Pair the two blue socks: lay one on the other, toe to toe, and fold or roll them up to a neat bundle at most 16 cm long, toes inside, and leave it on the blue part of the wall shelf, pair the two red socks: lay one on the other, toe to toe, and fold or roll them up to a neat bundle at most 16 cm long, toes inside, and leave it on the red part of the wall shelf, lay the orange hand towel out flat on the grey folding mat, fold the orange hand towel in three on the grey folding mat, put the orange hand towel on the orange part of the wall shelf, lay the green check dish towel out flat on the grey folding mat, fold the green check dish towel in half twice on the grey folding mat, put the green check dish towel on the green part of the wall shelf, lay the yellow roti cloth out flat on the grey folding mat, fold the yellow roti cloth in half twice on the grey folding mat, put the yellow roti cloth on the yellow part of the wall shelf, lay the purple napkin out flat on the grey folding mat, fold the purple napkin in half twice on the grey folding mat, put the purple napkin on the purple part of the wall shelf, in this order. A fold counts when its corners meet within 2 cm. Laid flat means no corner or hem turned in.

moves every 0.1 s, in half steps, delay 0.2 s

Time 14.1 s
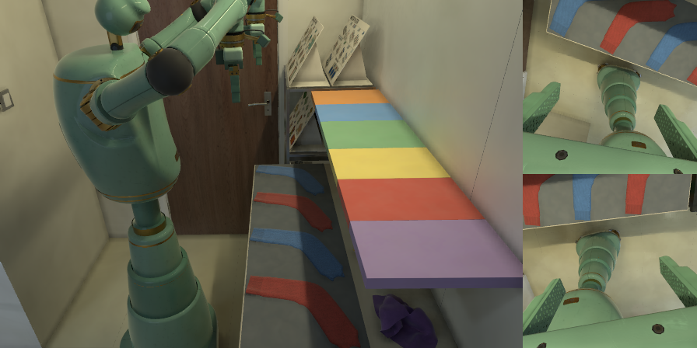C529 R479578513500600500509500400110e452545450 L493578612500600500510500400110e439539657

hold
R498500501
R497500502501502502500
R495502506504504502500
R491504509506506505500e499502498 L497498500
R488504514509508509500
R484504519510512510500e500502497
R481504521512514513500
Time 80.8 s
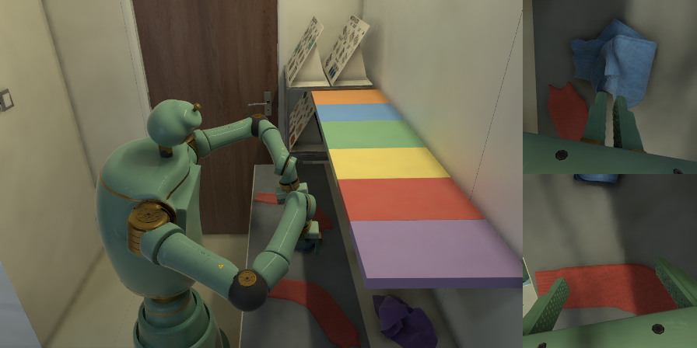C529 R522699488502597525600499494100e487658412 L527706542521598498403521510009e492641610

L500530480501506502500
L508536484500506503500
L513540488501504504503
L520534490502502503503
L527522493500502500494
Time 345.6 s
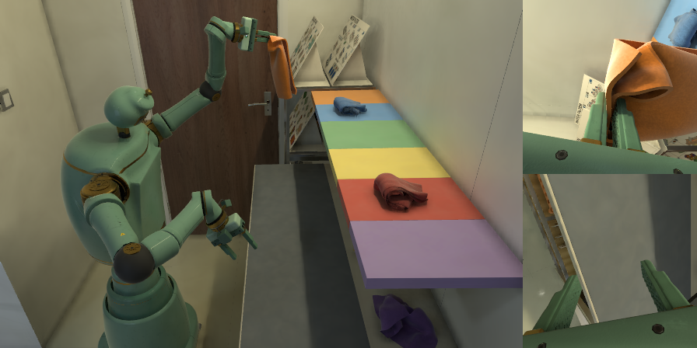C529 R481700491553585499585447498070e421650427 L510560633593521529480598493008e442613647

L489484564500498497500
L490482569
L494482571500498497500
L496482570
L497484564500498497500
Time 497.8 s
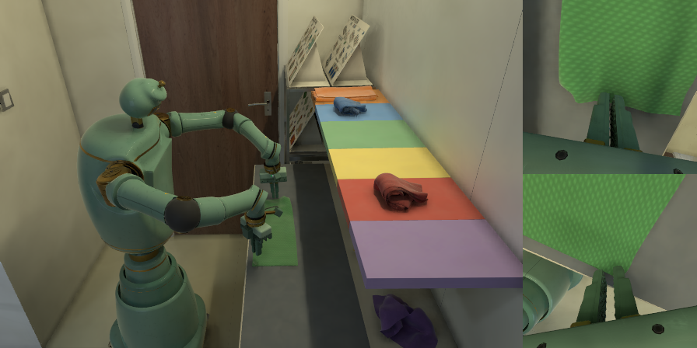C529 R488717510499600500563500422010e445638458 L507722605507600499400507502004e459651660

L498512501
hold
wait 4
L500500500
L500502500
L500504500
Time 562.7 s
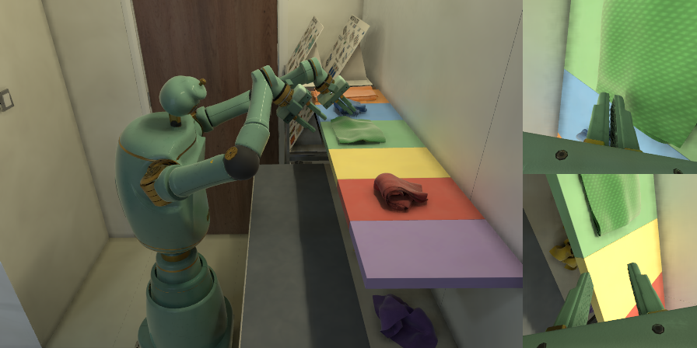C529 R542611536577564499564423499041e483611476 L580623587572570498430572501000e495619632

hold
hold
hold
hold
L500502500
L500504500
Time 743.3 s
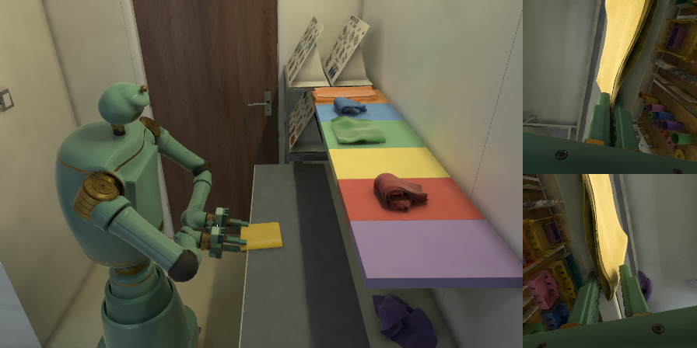C529 R478726531598517498517402499023e437689466 L479725561598518498482598501003e426700632

R500496500
hold
hold
R500498500500500500494
hold
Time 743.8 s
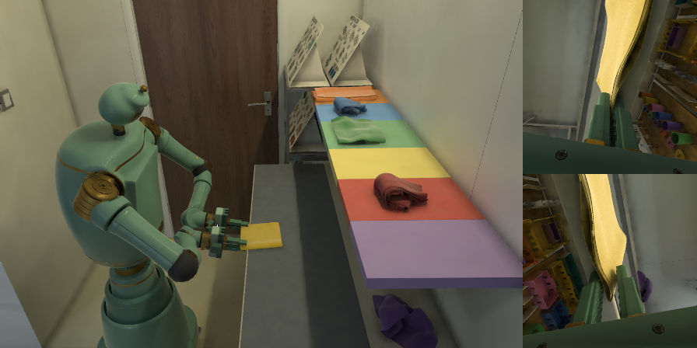C529 R478726531598517498517402499017e437689466 L479725561598518498482598501003e426700632

hold
hold
R500498500500500500497
R500498500500500500497
R498498501500500500497
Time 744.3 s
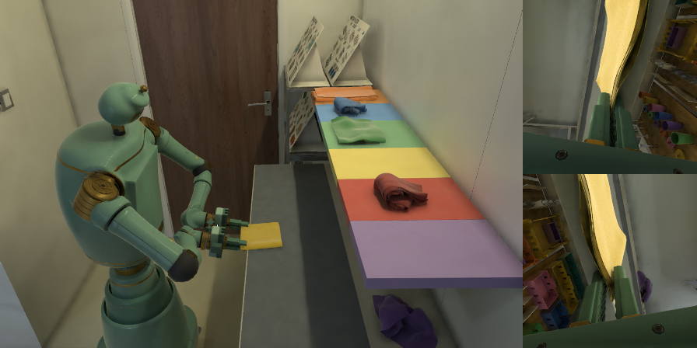C529 R479726531598517498517402499006e437689466 L479725561598518498482598501003e426700632

hold
R498500501500500500504
R500500500500500500497
R500498500500500500497
hold
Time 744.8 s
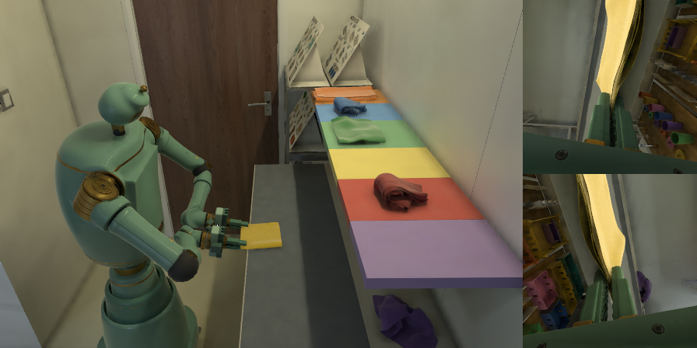C529 R479726531599517498517401500007e437689466 L479725561598518498482598501003e426700632

R499498498
hold
hold
R500498500
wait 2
R504476499501500502500e510486497 L500474500500500503500
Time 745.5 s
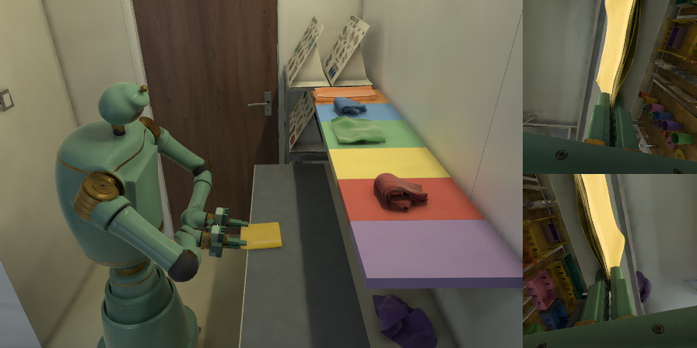C529 R479725531599517498517401500004e437689466 L479725561598518498482598501003e426700632

R509450499500500503500 L503448500501500504500
R512438499500500503500 L510436503501500504500
R513436498501500504500 L514434502500498503500e516480506
R517434500501502504500 L516430501500498503500
R520432500500502503500e517466493 L517426500500500503500
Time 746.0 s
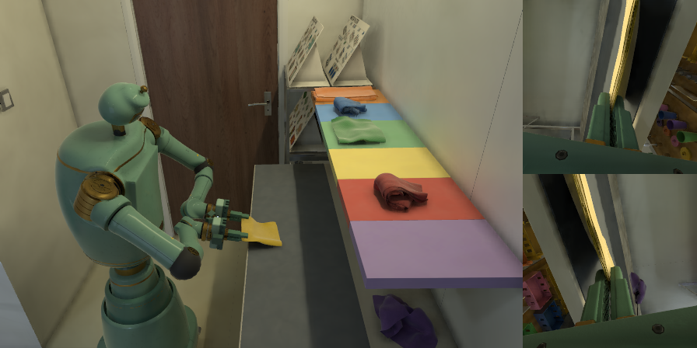C529 R481713531598520499520402499004e440682463 L481713561598522498478598501003e429697634

R523428501500500503500 L522426499501500504500
R527424500501500504500 L526426499501500504500
R530422498e519454492 L528424497500500503500e527474490
R532422497500500503500 L530422498
R530420498 L535420497500500503500
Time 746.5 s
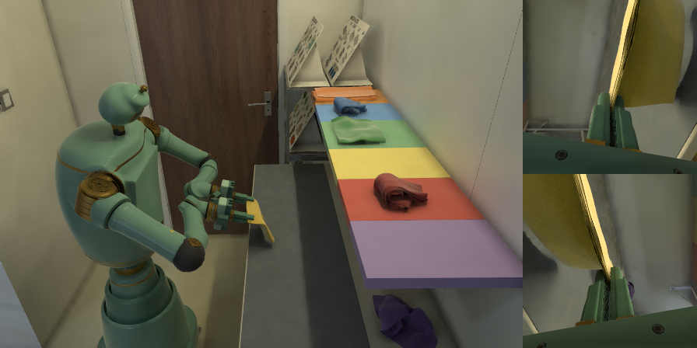C529 R489690530597524498524403499004e445671460 L489690561597526498474597501003e435691633

R528416502500500503500e516452498 L537418500e533464484
R530414501500500503500 L536416502500500503500
R534412500501500502500e513442498 L534414503500500503500
R536410499501500502500 L532414499500500503500
R536408499500500503500 L532412497e530454476
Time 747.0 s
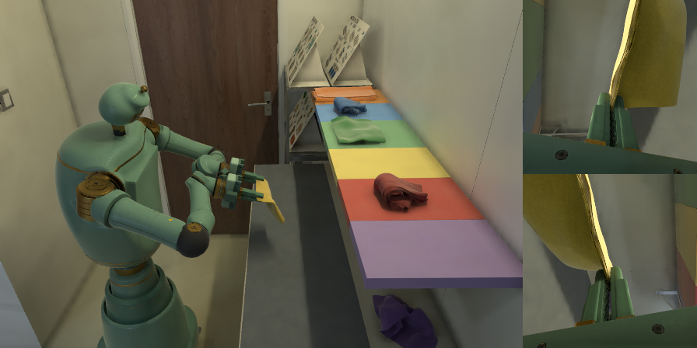C529 R498667530596527498527404499004e449657459 L499667561596529498471596501003e444682629

R534412500501500504500 L533412498501500502500
R536414502 L532412499500500503500
R533418501500500503500 L532414499500500503500
R532418499e500448507 L533414501e525440480
R532418499501500502500 L534416503501500502500
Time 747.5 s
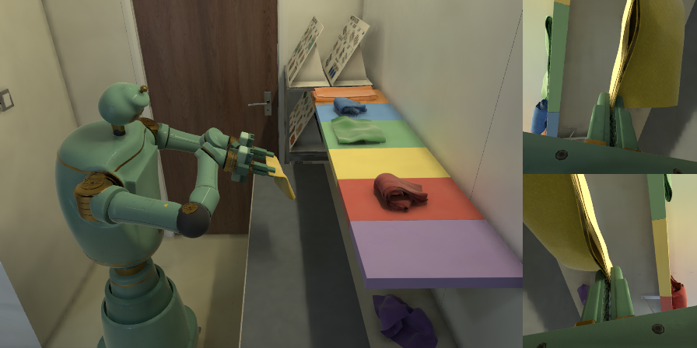C529 R508645530595530498530405499004e450642461 L507645561595532498468595501003e452668621

R534418500 L536416502
R532418499 L536418499498500501500
R529418499500500500500 L532420497
R528420497 L529424496
R526422499501500502500 L528428497500500500500
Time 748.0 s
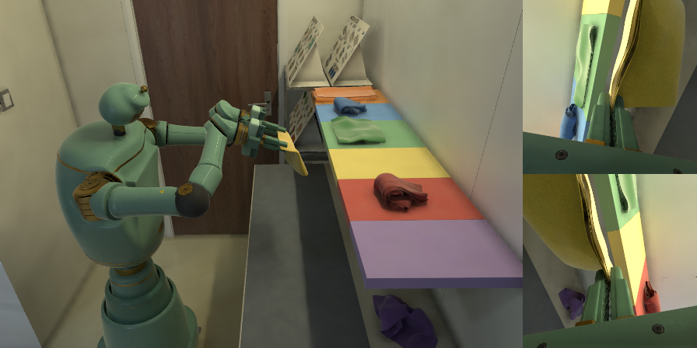C529 R517623530595532498532405499004e451629465 L518623560594534499466594501003e456651616

R527426500 L527430500
R528434502 L524432502500500500500
R527434500500498500500 L524434502500500500500
R526434499 L523438501
R525438497500500500500 L522440499500500500500
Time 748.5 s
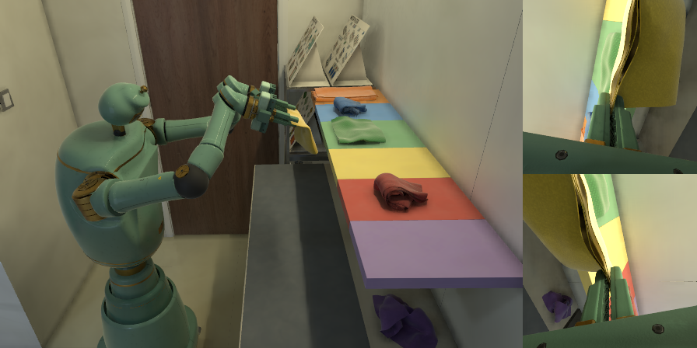C529 R526601530594534499534406499004e450619473 L526602560594535499465594501003e456635610

R520446498 L520446500
R509468499 L511468502
R502490499 L503488500
hold
hold
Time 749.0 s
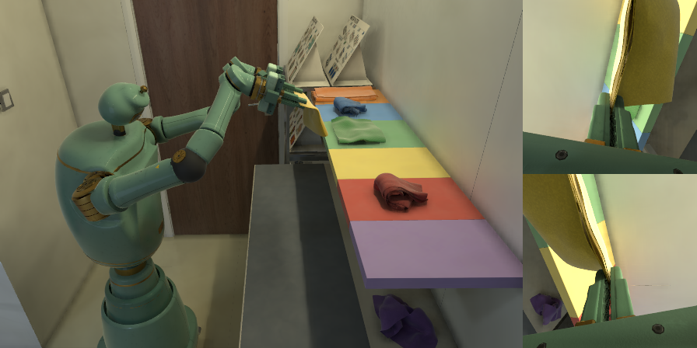C529 R530592530594534499534406499004e449613478 L530593560594535498465594501003e455625606

hold
hold
hold
hold
hold
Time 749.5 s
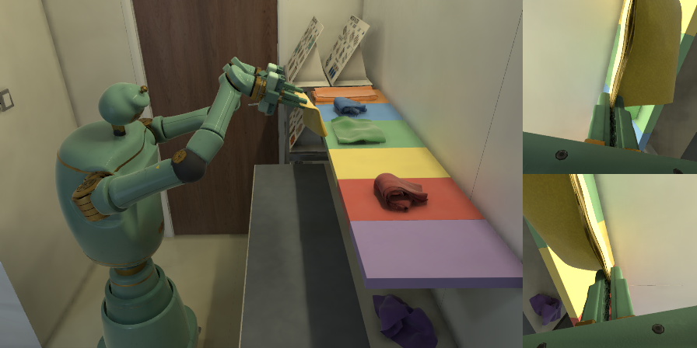C529 R530592530594534498534406499004e449613478 L530593560594535499465594501003e455625606

hold
hold
B501499500
B503498500
B505496500
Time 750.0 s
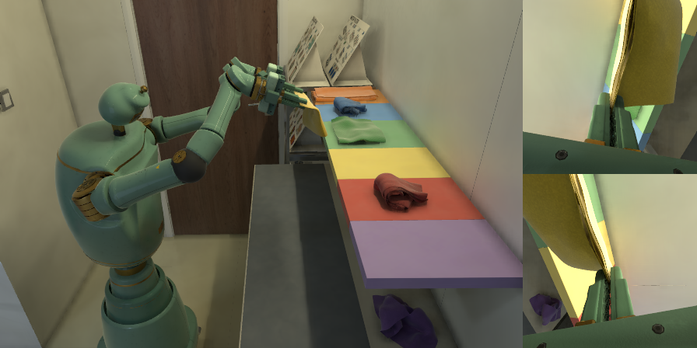C529 R530592530594534498534406499004e449614478 L530593560594535499465594501003e455626606

B507494500
B510493500
B513491500
B514489500
B516488500
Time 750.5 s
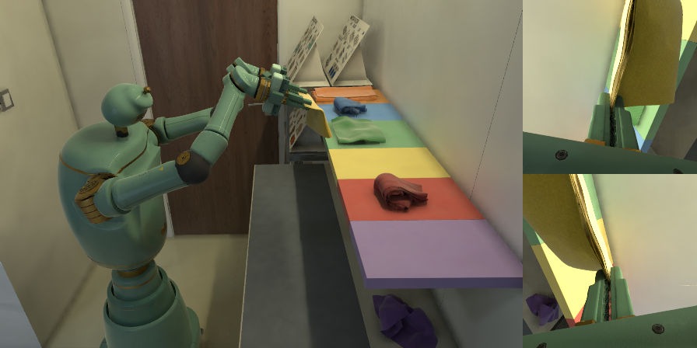C529 R534592526594534498534406499004e453614474 L534593557594535499465594501003e460626602

B518487500
B519485500
B520484500
B521484500
B522484500
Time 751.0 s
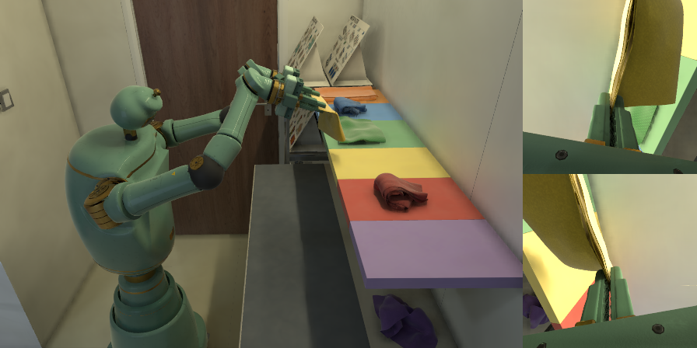C529 R546592517594534498534406499004e463614467 L546593548594535499465594501003e470626595

B522484500
B522483500
B522483500
B522484500
B520485500
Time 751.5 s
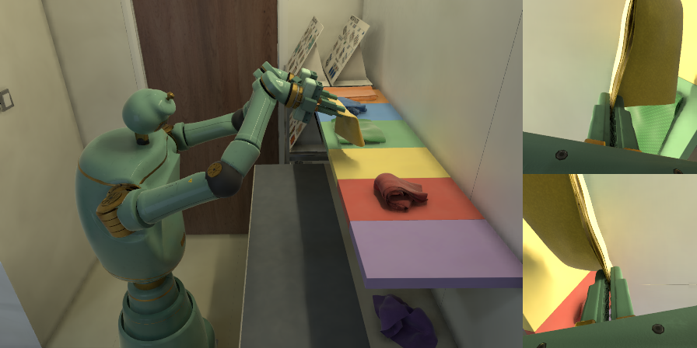C529 R556592509594534498534406499004e475614457 L556593539594535499465594501003e482626585

B519486500
B518487500
B516488499
B514489500
B512490500
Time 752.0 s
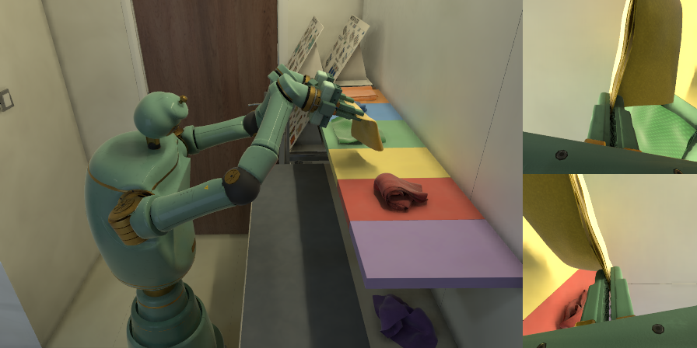C529 R567592501594534498534406499004e485614449 L567593531594535498465594501003e492626577

B510492500
B508495500
B505496500
B503498500
hold
